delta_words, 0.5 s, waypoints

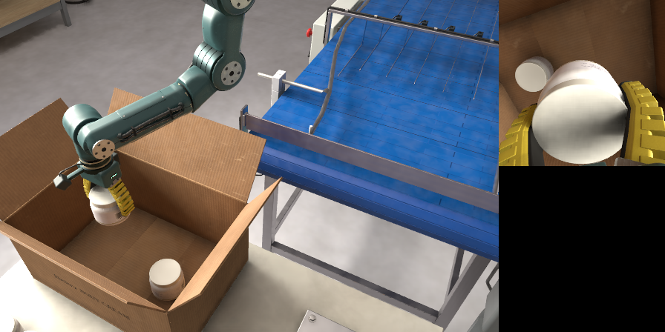R -323 756 686, 1 100 0, -87 1 50, 80. Base. Camera 1010, 0 68 74, 100 0 0

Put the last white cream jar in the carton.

R left 13 down 157 away 16 tipleft 1 close 9
